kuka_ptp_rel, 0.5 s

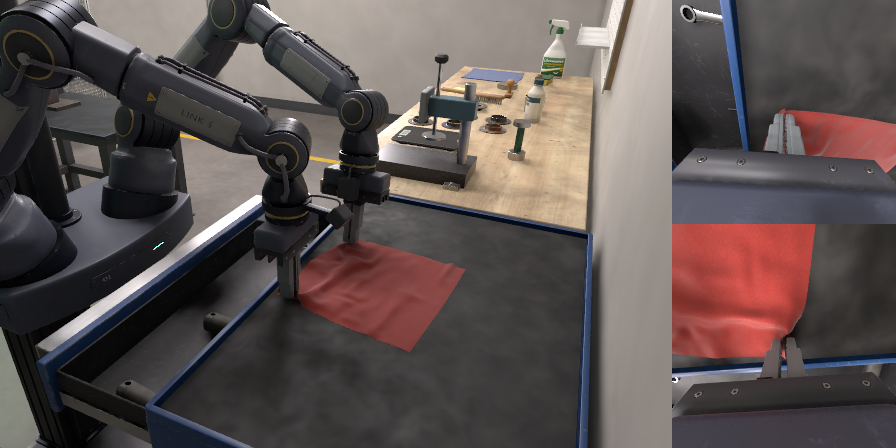R joints -23 51 -9 71 -14 65 23, 562 -64 121, 0 0 -100, 0 -100 0, 7. L joints -13 48 -10 70 -3 63 -83, 584 126 123, 0 -17 -98, 100 -1 0, 2. Torso joints 542. Camera 894 -634 572, -36 81 -46, 91 42 1

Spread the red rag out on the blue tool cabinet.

R: PTP_REL {A1 0.87, A2 -0.77, A3 -0.10, A4 0.90, A5 -0.10, A6 -0.55, A7 -0.97}
R: GRIP(30.1)
L: PTP_REL {A1 -0.37, A2 -1.44, A3 0.00, A4 2.81, A5 -0.19, A6 -1.53, A7 0.32}
L: GRIP(30.0)
